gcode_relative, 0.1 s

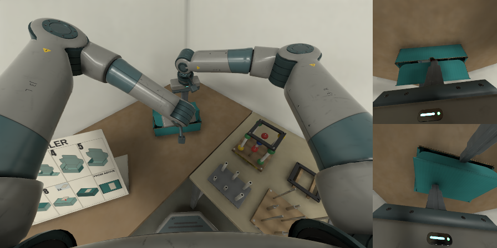R 691 -11 127, 17 4 -98, -22 98 0, 0. L 575 33 103, 55 13 -83, -23 97 0, 0. Base. Head -2 50. Camera 133 -3 625, 64 -2 -77, -4 -100 0

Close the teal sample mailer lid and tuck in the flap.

T1 G91 G1 X0.0 Y0.0 Z0.0 A0.0 B0.0 C0.0 S2.4
T2 G91 G1 X0.0 Y0.0 Z0.0 A0.0 B0.0 C0.0 S0.4
